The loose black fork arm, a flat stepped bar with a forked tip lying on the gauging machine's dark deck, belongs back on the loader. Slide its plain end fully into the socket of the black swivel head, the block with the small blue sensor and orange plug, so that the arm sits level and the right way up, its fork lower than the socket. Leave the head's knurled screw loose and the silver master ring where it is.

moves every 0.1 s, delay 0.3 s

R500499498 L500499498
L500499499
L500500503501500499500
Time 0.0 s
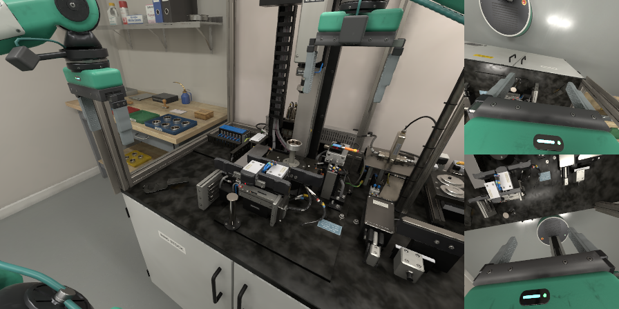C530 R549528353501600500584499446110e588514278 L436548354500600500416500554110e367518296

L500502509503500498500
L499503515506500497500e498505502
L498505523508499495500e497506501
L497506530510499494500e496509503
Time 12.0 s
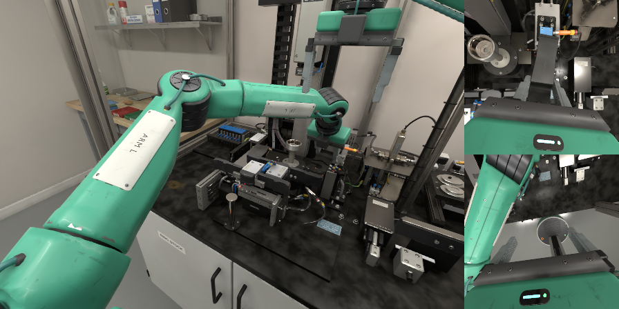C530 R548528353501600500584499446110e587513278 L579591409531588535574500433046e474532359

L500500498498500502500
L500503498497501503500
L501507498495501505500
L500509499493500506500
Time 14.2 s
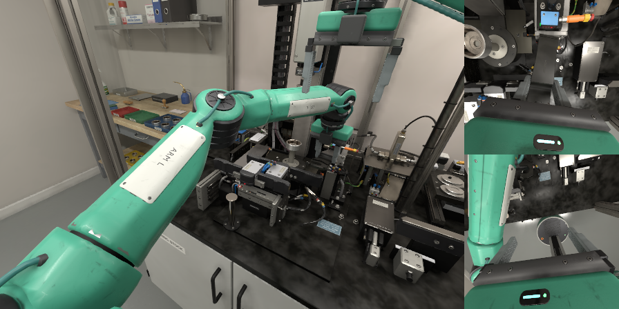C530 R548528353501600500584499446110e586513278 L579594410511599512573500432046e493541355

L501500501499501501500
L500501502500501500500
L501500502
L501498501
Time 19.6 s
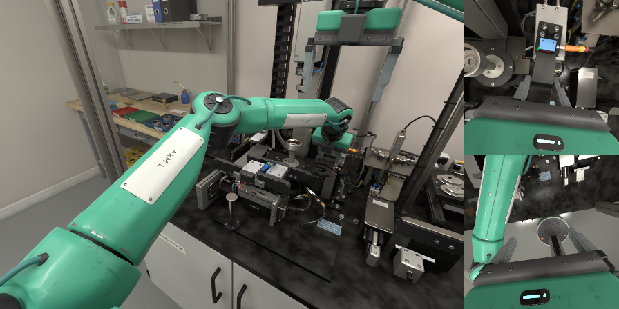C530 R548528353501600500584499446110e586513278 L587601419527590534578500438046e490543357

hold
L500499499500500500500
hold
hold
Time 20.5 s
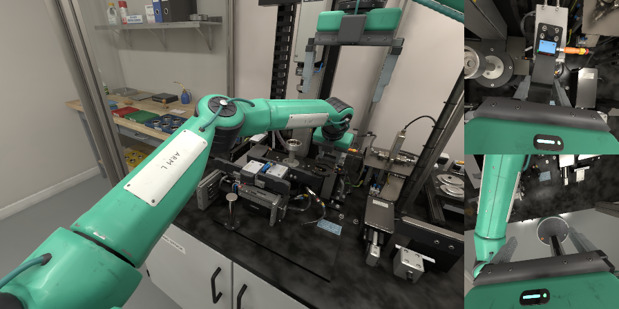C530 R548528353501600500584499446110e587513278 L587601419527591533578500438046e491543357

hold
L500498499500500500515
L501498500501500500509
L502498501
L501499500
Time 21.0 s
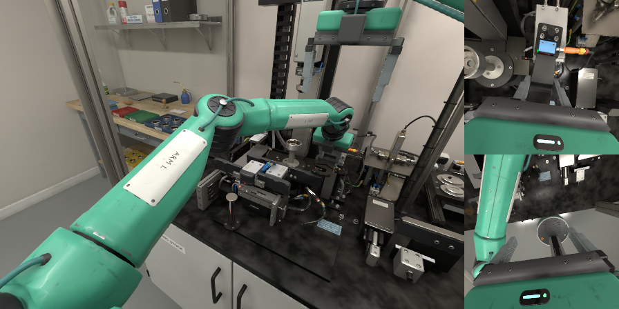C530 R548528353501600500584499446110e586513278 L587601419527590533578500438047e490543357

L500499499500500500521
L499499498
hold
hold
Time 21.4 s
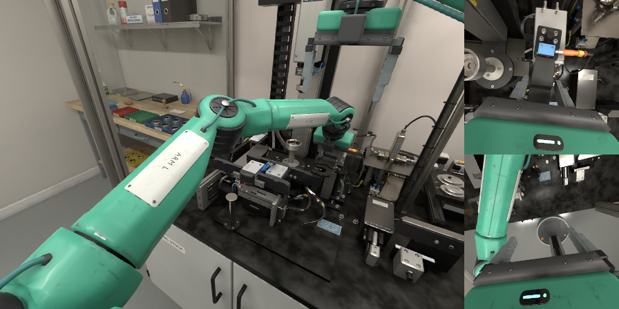C530 R548528353501600500584499446110e586513278 L588600420527590534578500438056e491544357

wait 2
L498494496
L495488493
L491479488
L487473483
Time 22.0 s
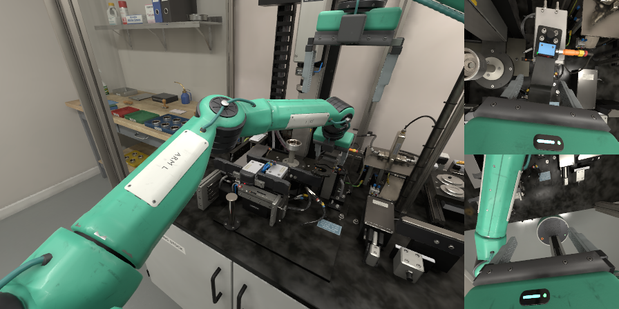C530 R548528353501600500584499446110e586513278 L588600420527590534578500438076e491543357

L484471479
L482473476500500500500
L481476475
L482479476
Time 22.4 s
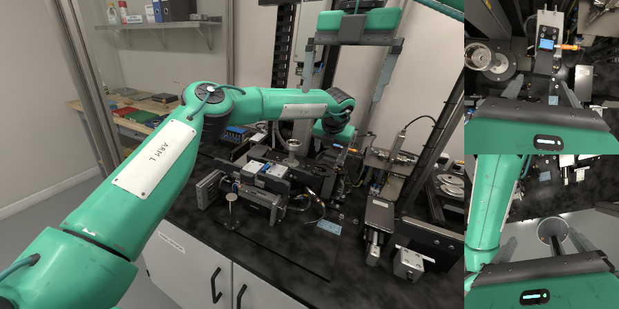C530 R548528353501600500584499446110e586513278 L583590413527590534578500438076e482534358

L486485481
L491491487
L496496493
hold
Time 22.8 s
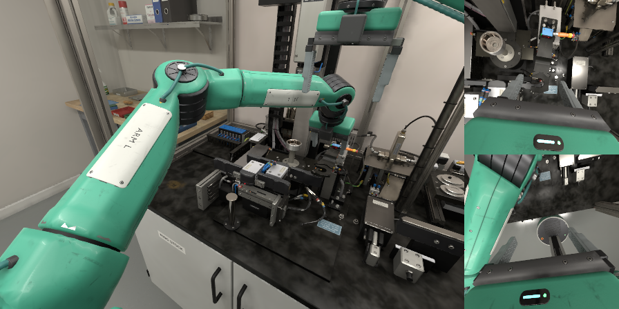C530 R548528353501600500584499446110e587513278 L576582404527590534578500438076e472526357

hold
hold
hold
hold
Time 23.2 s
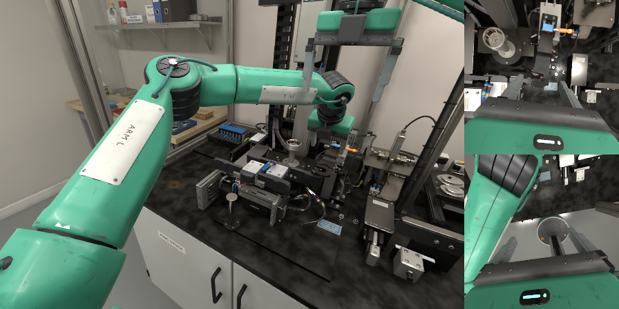C530 R548528353501600500584499446110e586513278 L575581403527590534578500438076e470525357

hold
hold
hold
hold
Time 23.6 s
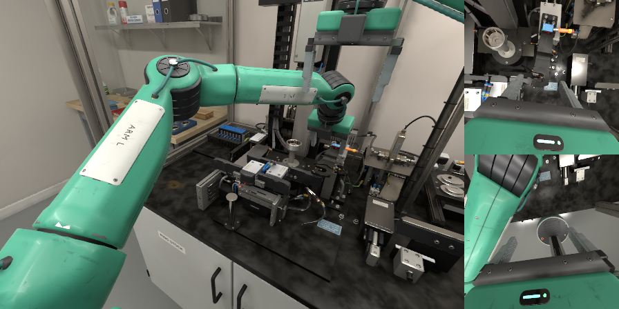C530 R548528353501600500584499446110e586513278 L575581403527590534578500438076e471525357

hold
hold
hold
hold
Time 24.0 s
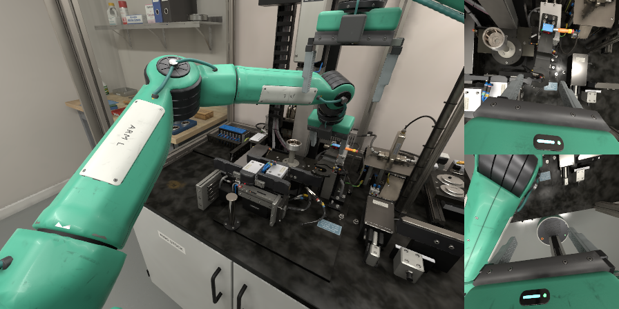C530 R548528353501600500584499446110e586513278 L575581403527590534578500438076e471525357

done
